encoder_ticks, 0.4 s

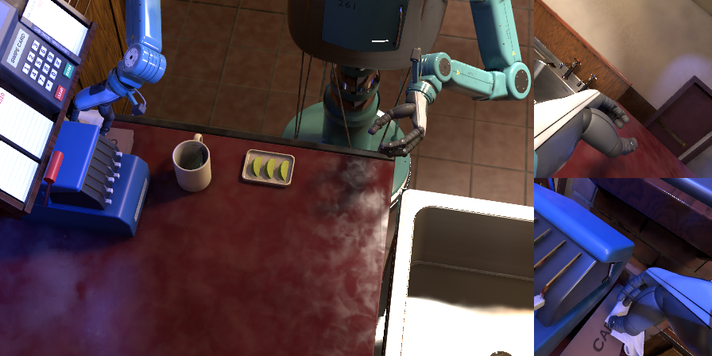R joints 116 54 -115 72 56 -84 105, 589 -551 90, 22 -12 -97, 12 -98 15, 30, tips 15 24 124, 21 69 125, 4 69 126. L joints 38 27 -37 128 -4 -61 129, 543 72 150, 60 -80 -8, -80 -60 0, 30, tips 15 -24 124, 21 -69 125, 4 -69 126. Torso joints 351. Camera 1523 4 1612, -50 -9 -86, -17 99 0
3368,2667,744,2868,2691,1095,3242,30,15,24,124,21,69,125,4,69,126,2482,2354,1624,3509,2001,1351,3514,30,15,-24,124,21,-69,125,4,-69,126,351

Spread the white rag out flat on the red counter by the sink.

3334,2669,744,2853,2679,1128,3251,30,15,24,124,21,69,125,4,69,125,2481,2354,1625,3510,2001,1351,3514,30,15,-24,124,21,-69,125,4,-69,126,351
